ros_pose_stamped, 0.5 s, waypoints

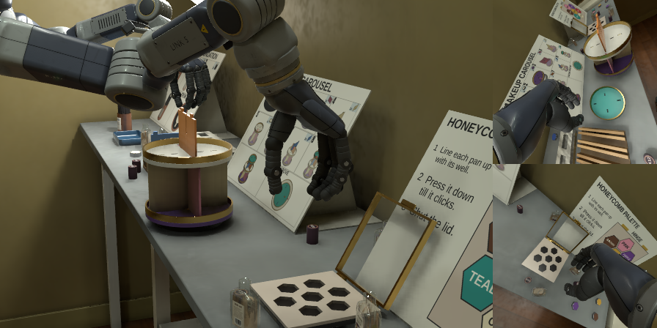R 550 -503 200, -17 -3 -98, 97 15 -18, 40, tips 15 19 124, 21 74 125, 4 74 126, -13 75 122, -28 77 110. L 499 212 196, 1 -1 -100, -57 82 -1, 20, tips 15 -30 124, 21 -64 126, 4 -64 125, -13 -65 122, -27 -67 110. Base. Camera 317 -1242 431, 21 94 -25, 98 -22 0
right_pose: {position: {x: 0.5497, y: -0.5029, z: 0.2004}, orientation: {x: -0.647, y: -0.757, z: 0.067, w: 0.057}}
right_gripper: {position: 0.0399}
right_thumb: {thumb_x: 0.0149, thumb_y: 0.0191, thumb_z: 0.1243}
right_index: {index_x: 0.0213, index_y: 0.0741, index_z: 0.1252}
right_middle: {middle_x: 0.0044, middle_y: 0.0739, middle_z: 0.1255}
right_ring: {ring_x: -0.0125, ring_y: 0.0750, ring_z: 0.1218}
right_little: {little_x: -0.0279, little_y: 0.0768, little_z: 0.1097}
left_pose: {position: {x: 0.4987, y: 0.2124, z: 0.1956}, orientation: {x: -0.300, y: 0.954, z: -0.007, w: 0.002}}
left_gripper: {position: 0.0196}
left_thumb: {thumb_x: 0.0155, thumb_y: -0.0298, thumb_z: 0.1244}
left_index: {index_x: 0.0208, index_y: -0.0645, index_z: 0.1258}
left_middle: {middle_x: 0.0040, middle_y: -0.0642, middle_z: 0.1251}
left_ring: {ring_x: -0.0130, ring_y: -0.0649, ring_z: 0.1219}
left_little: {little_x: -0.0275, little_y: -0.0672, little_z: 0.1095}
base: {forward: 0.0000, left: 0.0000, turn_left: 0.000}

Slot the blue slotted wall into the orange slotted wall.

right_pose: {position: {x: 0.5499, y: -0.5029, z: 0.2002}, orientation: {x: -0.648, y: -0.757, z: 0.067, w: 0.057}}
right_gripper: {position: 0.0393}
right_thumb: {thumb_x: 0.0150, thumb_y: 0.0192, thumb_z: 0.1243}
right_index: {index_x: 0.0214, index_y: 0.0741, index_z: 0.1252}
right_middle: {middle_x: 0.0045, middle_y: 0.0740, middle_z: 0.1255}
right_ring: {ring_x: -0.0125, ring_y: 0.0751, ring_z: 0.1218}
right_little: {little_x: -0.0279, little_y: 0.0769, little_z: 0.1097}
left_pose: {position: {x: 0.5095, y: 0.3785, z: 0.1208}, orientation: {x: -0.010, y: 1.000, z: 0.001, w: 0.001}}
left_gripper: {position: 0.0190}
left_thumb: {thumb_x: 0.0156, thumb_y: -0.0299, thumb_z: 0.1244}
left_middle: {middle_x: 0.0041, middle_y: -0.0635, middle_z: 0.1252}
left_little: {little_x: -0.0274, little_y: -0.0670, little_z: 0.1095}
